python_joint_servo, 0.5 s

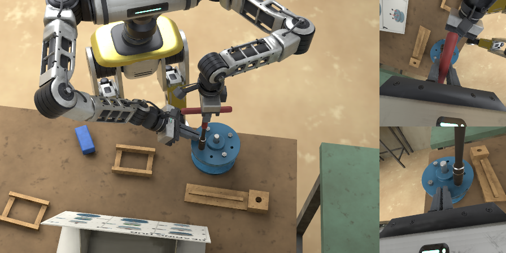R joints 91 17 -135 114 -26 -26 114, 357 84 896, 25 80 -55, 96 -30 0, 3. L joints 94 32 -81 107 96 -99 -26, 400 92 1072, 0 0 -100, -98 21 0, 17. Torso joints 455. Base. Camera 1249 -288 2466, -50 20 -84, 28 96 6
right.servo_j([1.594, 0.299, -2.348, 1.989, -0.447, -0.449, 1.993])
right.gripper.move(0.003)
left.servo_j([1.639, 0.558, -1.411, 1.870, 1.684, -1.736, -0.454])
left.gripper.move(0.017)
torso.move(0.455)
base.move(0.000, 0.000, 0.000)

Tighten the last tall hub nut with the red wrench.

right.servo_j([1.592, 0.289, -2.356, 1.979, -0.437, -0.444, 1.993])
right.gripper.move(0.007)
left.servo_j([1.634, 0.556, -1.416, 1.869, 1.677, -1.730, -0.391])
left.gripper.move(0.000)
